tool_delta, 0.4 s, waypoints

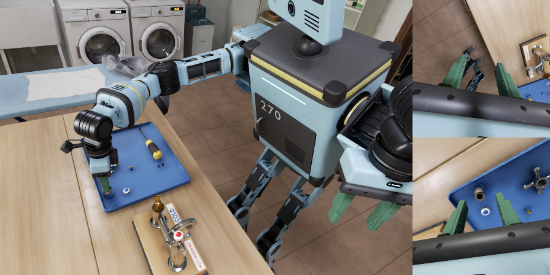R -248 637 547, 1 100 0, -26 0 96, 50. L 270 350 253, 0 100 -1, -98 0 18, 50. Base. Camera 1563, 5 63 78, 100 -9 0

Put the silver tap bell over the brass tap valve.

R499496546500500500500 L500500500 B500500500
